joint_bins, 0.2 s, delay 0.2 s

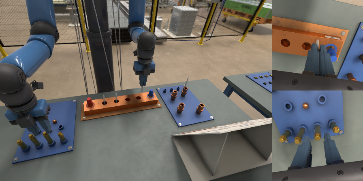R joints 4 22 74 0 -96 -4, 570 -246 104, 0 0 -100, -1 100 0, 28. L joints -7 -8 113 -1 -104 7, 380 182 106, 0 1 -100, -1 100 1, 5. Torso joints 845. Base. Camera 912 -15 539, -72 22 -65, 25 97 5

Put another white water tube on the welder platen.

128 128 128 128 128 128 75 114 138 116 128 130 142 0 128 128 128 128
